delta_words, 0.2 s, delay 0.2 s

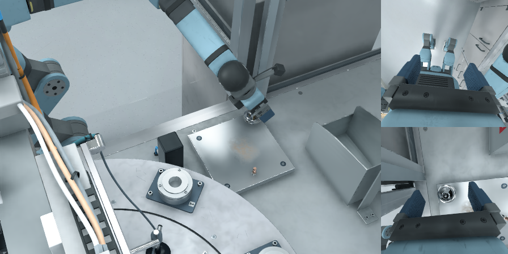R 197 1010 865, 45 86 24, 47 0 -88, 94. L -266 669 1312, 0 100 0, 42 0 -91, 94. Camera 1928, 1 79 61, 100 -1 0

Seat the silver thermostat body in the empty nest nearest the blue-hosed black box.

R right 2 down 31 away 3 tipnear 2 cw 3 tipleft 3 close 22 L right 0
